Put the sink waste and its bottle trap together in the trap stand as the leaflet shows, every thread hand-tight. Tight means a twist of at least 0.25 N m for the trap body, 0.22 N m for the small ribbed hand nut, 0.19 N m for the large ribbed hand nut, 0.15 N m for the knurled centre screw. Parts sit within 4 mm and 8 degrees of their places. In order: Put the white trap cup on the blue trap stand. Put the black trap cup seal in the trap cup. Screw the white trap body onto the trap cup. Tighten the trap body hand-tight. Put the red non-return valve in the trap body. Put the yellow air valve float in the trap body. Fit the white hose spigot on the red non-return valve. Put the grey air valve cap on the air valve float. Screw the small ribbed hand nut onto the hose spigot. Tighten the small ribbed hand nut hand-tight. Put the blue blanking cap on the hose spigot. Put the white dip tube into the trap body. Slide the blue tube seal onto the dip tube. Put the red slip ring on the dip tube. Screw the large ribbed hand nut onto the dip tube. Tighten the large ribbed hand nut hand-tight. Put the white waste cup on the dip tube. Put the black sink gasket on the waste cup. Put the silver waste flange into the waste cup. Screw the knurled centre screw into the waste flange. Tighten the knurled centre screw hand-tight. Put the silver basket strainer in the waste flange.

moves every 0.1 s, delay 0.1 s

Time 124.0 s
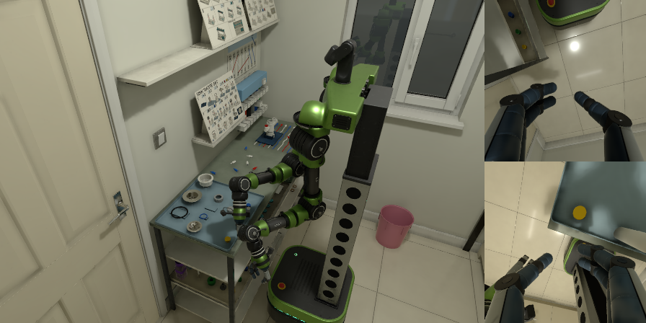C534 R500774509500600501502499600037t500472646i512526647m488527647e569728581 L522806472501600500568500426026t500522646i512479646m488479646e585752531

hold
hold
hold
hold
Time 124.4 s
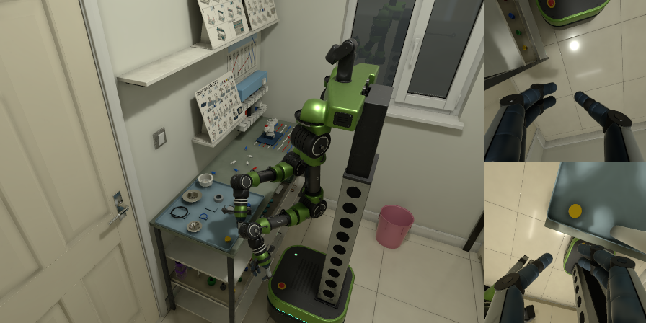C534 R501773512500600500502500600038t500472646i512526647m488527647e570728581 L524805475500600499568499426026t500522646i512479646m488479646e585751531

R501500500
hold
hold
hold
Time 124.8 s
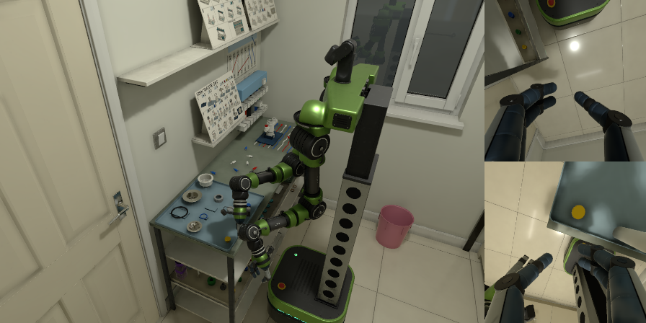C534 R501773511500600501502499600038t500472646i512526647m488527647e569728581 L523805474500600500568500426026t500522646i512479646m488479646e585752531

hold
hold
R494504504500501500500
R486509509500503500500
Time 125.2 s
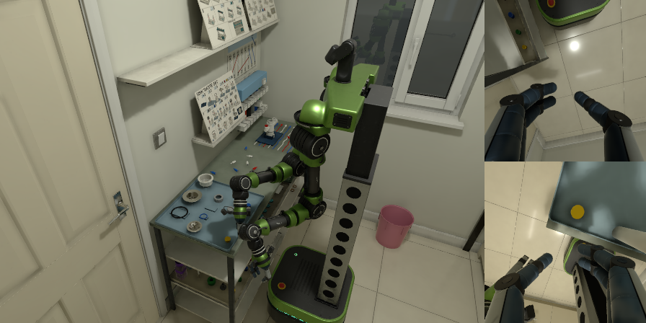C534 R501773511500600500502500600038t500472646i512526647m488527647e569728581 L523805474500600500568500426026t500522646i512479646m488479646e585752531

R472517516500505500500
R462524521500507500500
R462524521499507501500
R469519518499506501500
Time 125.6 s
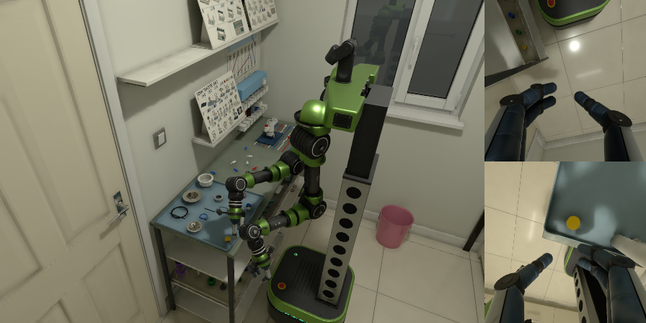C534 R494778515500600501507499600038t500472646i512526647m488527647e565725582 L523805474500600500568500426026t500522646i512479646m488479646e585752531

R481512512
hold
hold
hold
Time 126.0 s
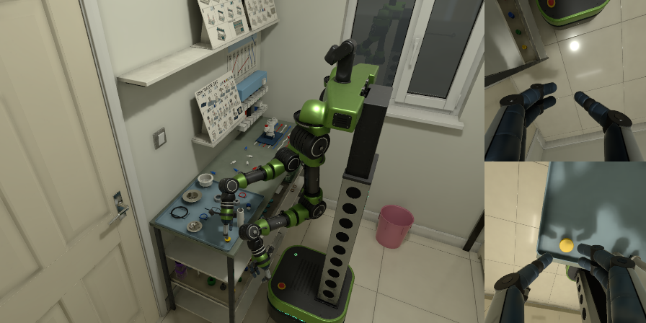C534 R486783520500600500512500599038t500472646i512526647m488527647e561722583 L523805474500600500568500426026t500522646i512479646m488479646e585751531

hold
R501505499502500500500
R502512499504500500500
R502519499504500500500
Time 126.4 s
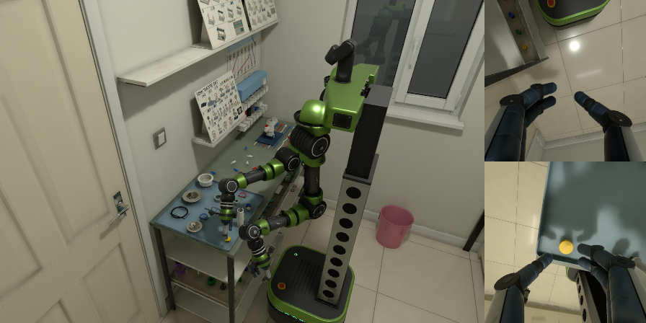C534 R485784519500600501512499599038t500472646i512526647m488527647e561722583 L523805474500600500568500426026t500522646i512479646m488479646e585752531

R502524499503500500500
R501524500
R501521500
R501514501
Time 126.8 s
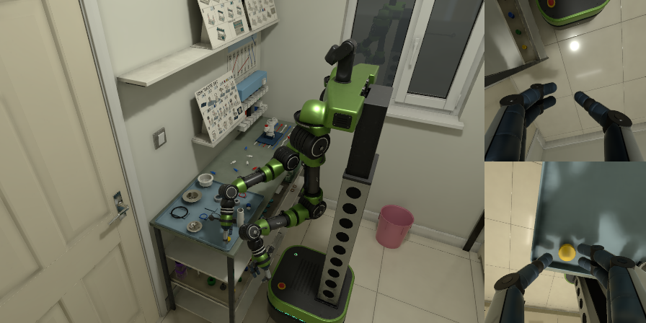C534 R485791519500600504512496599038t500472646i512526647m488527647e559719581 L523805474500600500568500426026t500522646i512479646m488479646e585752531

R502507501
hold
hold
hold
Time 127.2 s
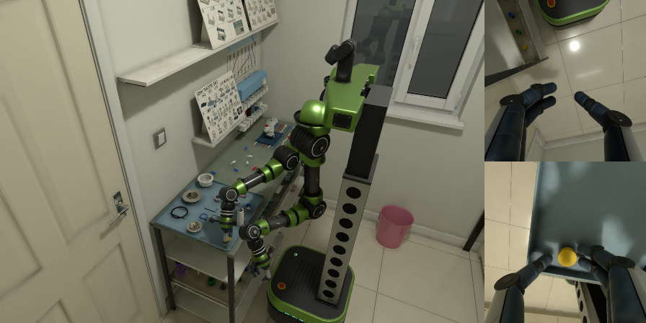C534 R485794519500600504512496599038t500472646i512526647m488527647e558717580 L523805474500600500568500426026t500522646i512479646m488479646e585751531

Rt500505500i500496500m500495500
Rt500506500i500495500m500494500
Rt500506500i500495500m500494500
Rt500506500i500495500m500494500
Rt500506500i500495500m500494500
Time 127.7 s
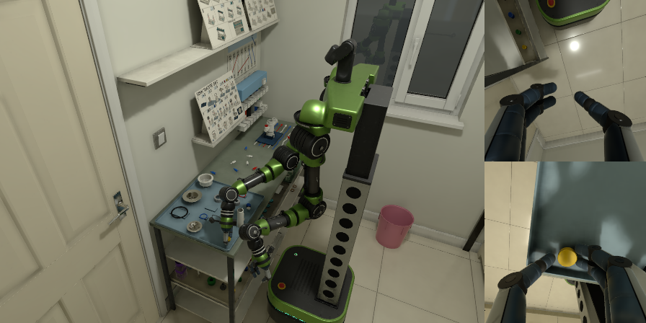C534 R485794519500600504512496599028t500477646i512522647m488522647e558718580 L523805474500600500568500426026t500522646i512479646m488479646e585751531

Rt500506500i500495500m500494500
Rt500502499i500499500m500498499
Rt500505498i500497499m500496498
Rt500508496i500495498m500494497
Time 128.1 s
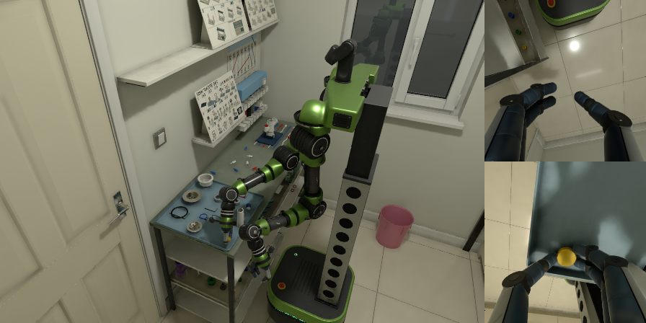C534 R485794519500600504512496599022t500480646i512520647m488519647e558718580 L523805474500600500568500426026t500522646i512479646m488479646e585751531

Rt500508497
Ri500494498m500493498
hold
hold
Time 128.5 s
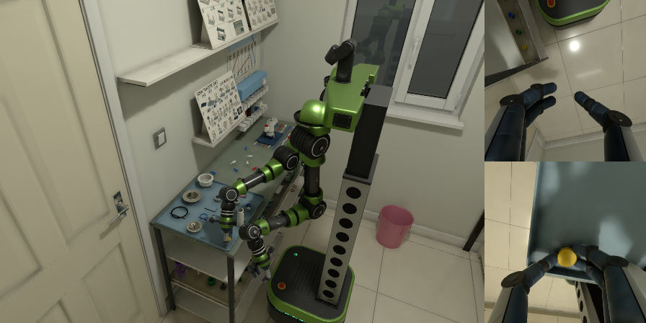C534 R485794519500600504512496599021t500481645i512520647m488519647e558718580 L523805474500600500568500426026t500522646i512479646m488479646e585752531

R501489501
R501476501
R501454500
R502436502500501500500
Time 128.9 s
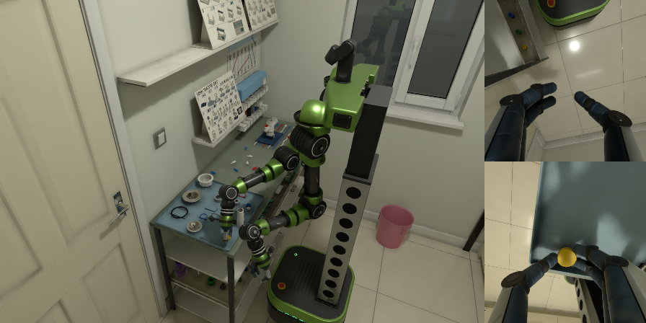C534 R485790519500600504512496599021t500481645i512519647m488519647e559719581 L523805474500600500568500426026t500522646i512479646m488479646e585752531

R505424512500502500500
R509424527500503500500
R515441549501506499500
R521461568501509499500
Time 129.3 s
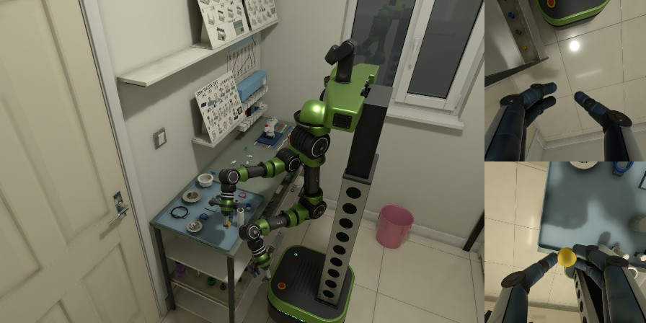C534 R486768523499600503514497599021t500481645i512519647m488519647e562723584 L523805474500600500568500426026t500522646i512479646m488479646e585751531

R525479581501511499500
R527489587500512499500
R527493589500513499500
R527495590501514499500
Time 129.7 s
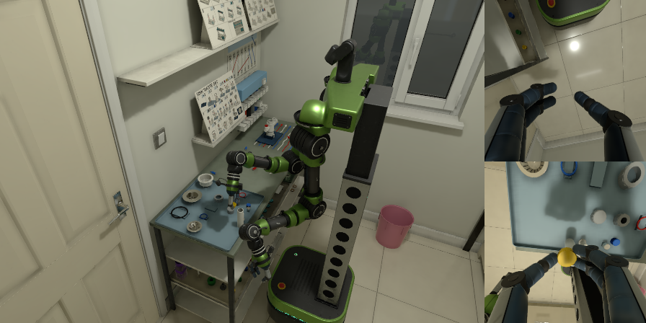C534 R493761548500600503525497597021t500481645i512519647m488519647e569734595 L523805474500600500568500426026t500522646i512479646m488479646e585752531

R527496590501515499500
R528496590501516499500
R528496590501518500500
R528496590501519500500
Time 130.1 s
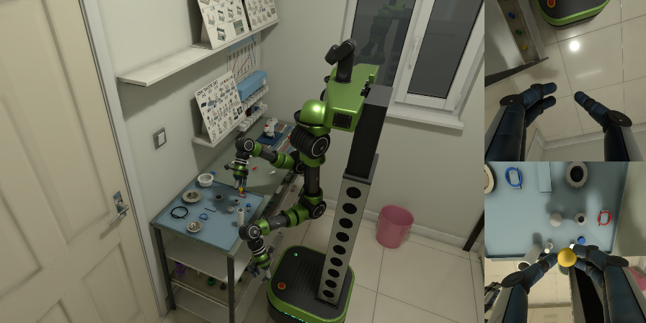C534 R502759576501600503540497591021t500481645i512519647m488519647e580743609 L523805474500600500568500426026t500522646i512479646m488479646e585752531

R527496590501520500500
R527496590501521499500
R527496590501522499500
R527496590501523500500
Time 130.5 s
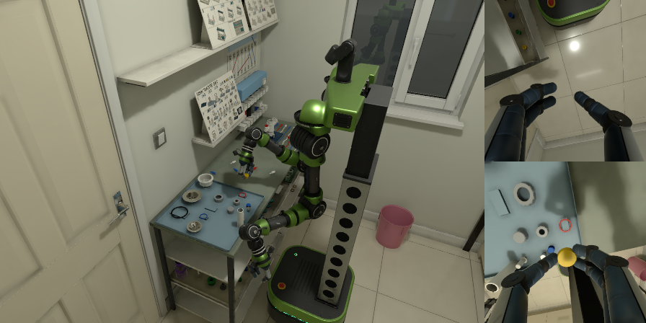C534 R510758603501600503559497581021t500481645i512519647m488519647e591748618 L523805474500600500568500426026t500522646i512479646m488479646e585752531

R527496590501524500500
R527496590501525500500
R527497590501526500500
R527497590501526500500
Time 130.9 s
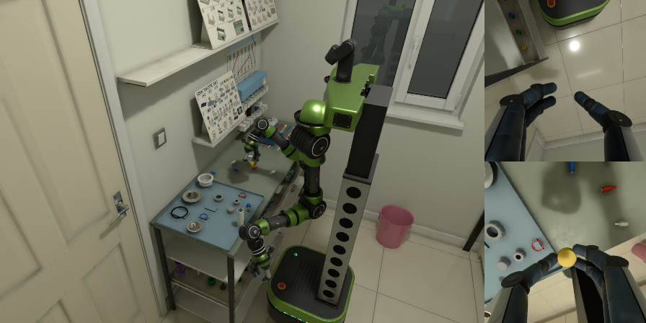C534 R518757631502600502578497563021t500481645i512519647m488519647e598751625 L523805474500600500568500426026t500522646i512479646m488479646e585752531

R527497590501526500500
R527496590501526499500
R527496590502526499500
R527496590502526500500
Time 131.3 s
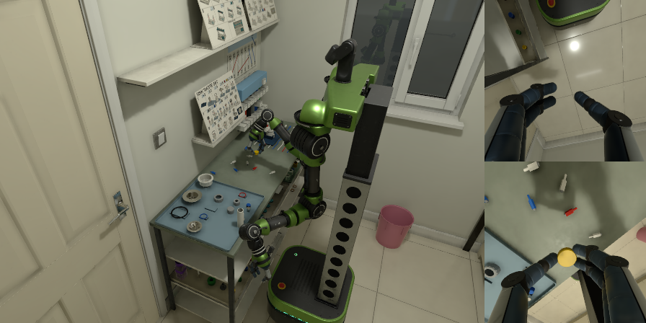C534 R526755659502600502592497539021t500481645i512519647m488519647e601751630 L523805474500600500568500426026t500522646i512479646m488479646e585752531

R527496590502525500500
R527496590501524500500
R527496590501523500500
R527496591501522500500
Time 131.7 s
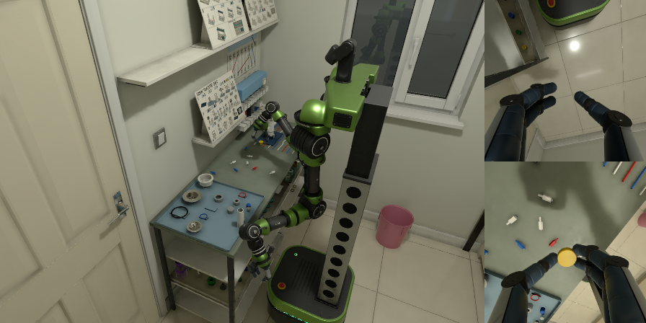C534 R534754687503600501599497513021t500481645i512519647m488519647e600749639 L523805474500600500568500426026t500522646i512479646m488479646e585752531

R527495591502521500500
R527495591502520499500
R527495590502518499500
R527495590501517500500
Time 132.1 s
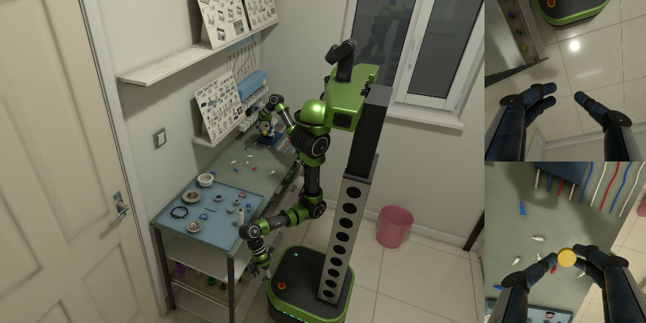C534 R542753715504600501599497490021t500481645i512519647m488519647e598745651 L523805474500600500568500426026t500522646i512479646m488479646e585752531

R527495590501516500500
R527495591501515500500
R527495591502514500500
R527495590502513500500
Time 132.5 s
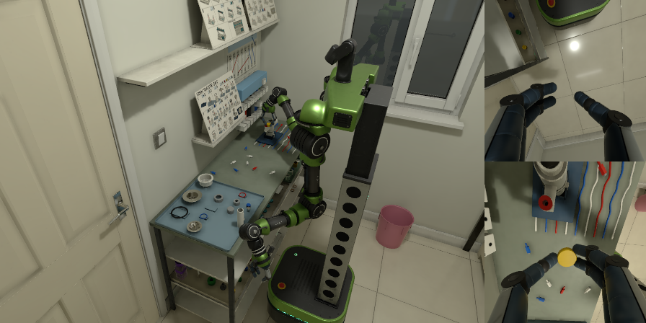C534 R550752743504600500596496473021t500481645i512519647m488519647e597738667 L523805474500600500568500426026t500522646i512479646m488479646e585752531

R527495590502512500500
R527496589501511500500
R526501586501510500500
R524508578502509500500
